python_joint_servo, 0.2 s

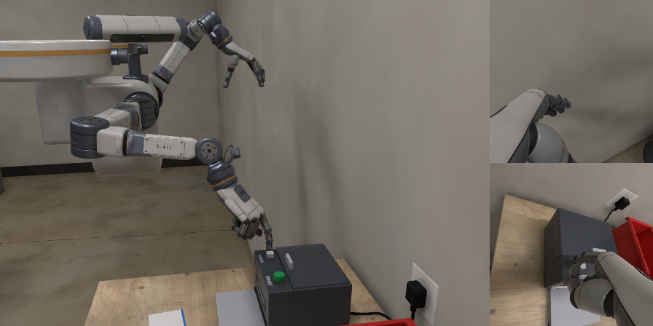R joints 92 111 -99 106 73 -60 32, 302 -512 139, -15 9 -98, 83 -53 -18, 0, tips 33 78 94, 29 109 121, 5 40 64, -10 38 59, -22 38 54. L joints 143 21 -95 100 105 -88 78, 384 -3 440, 0 0 -100, -100 0 0, 96, tips 15 12 123, 21 -106 124, 4 -106 125, -13 -107 122, -28 -104 102. Torso joints 687. Camera 191 -1358 582, 13 95 -29, 99 -15 -2
right.servo_j([1.600, 1.938, -1.731, 1.844, 1.277, -1.041, 0.562])
right.gripper.move(0.000)
right.move_thumb(0.033, 0.078, 0.094)
right.move_index(0.029, 0.109, 0.121)
right.move_middle(0.005, 0.040, 0.064)
right.move_ring(-0.010, 0.038, 0.059)
right.move_little(-0.022, 0.038, 0.054)
left.servo_j([2.492, 0.363, -1.662, 1.739, 1.826, -1.537, 1.360])
left.gripper.move(0.096)
left.move_thumb(0.015, 0.012, 0.123)
left.move_index(0.021, -0.106, 0.124)
left.move_middle(0.004, -0.106, 0.125)
left.move_ring(-0.013, -0.107, 0.122)
left.move_little(-0.028, -0.104, 0.102)
torso.move(0.687)

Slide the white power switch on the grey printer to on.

right.servo_j([1.608, 1.936, -1.757, 1.808, 1.283, -1.011, 0.535])
right.move_thumb(0.033, 0.079, 0.094)
